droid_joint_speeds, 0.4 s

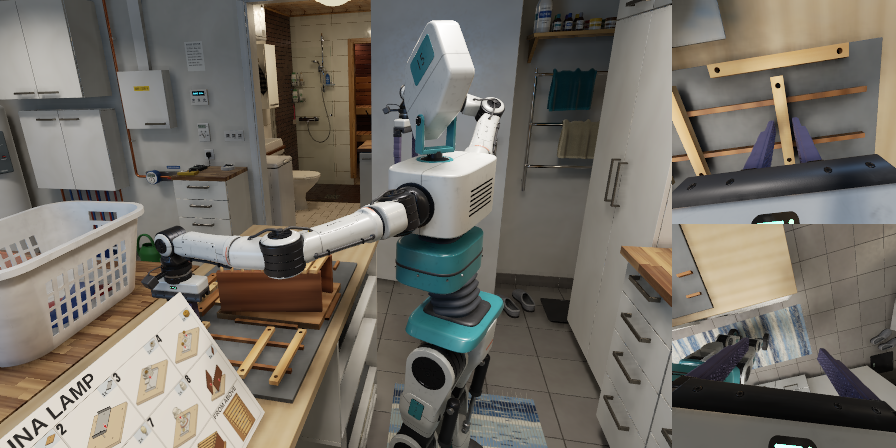R joints -7 122 33 104 -52 102 -151, 349 -368 322, 0 0 -100, 0 -100 0, 128. L joints 76 75 -78 68 -93 87 -75, 441 596 40, 0 0 -100, 92 39 0, 32. Torso joints 409. Base. Camera -419 1098 647, 57 -75 -33, -80 -60 -3

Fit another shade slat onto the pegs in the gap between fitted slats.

[0.00, 0.00, 0.00, 0.00, 0.00, 0.00, 0.00, 0.00, 0.00, 0.00, 0.00, 0.00, 0.00, 0.00, 0.00, 0.92, 0.000, 0.000, 0.000, 0.000]
